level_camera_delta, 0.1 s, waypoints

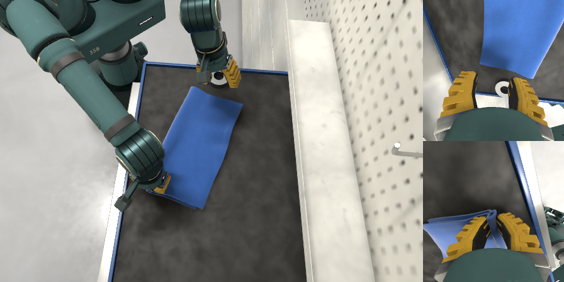R -95 693 198, 0 100 0, -94 0 34, 11. L 64 605 445, 29 95 -11, -89 31 33, 52. Camera 713, 6 91 41, 100 -7 0

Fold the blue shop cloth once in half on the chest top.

R507501498500500500492 L500500500500500500499
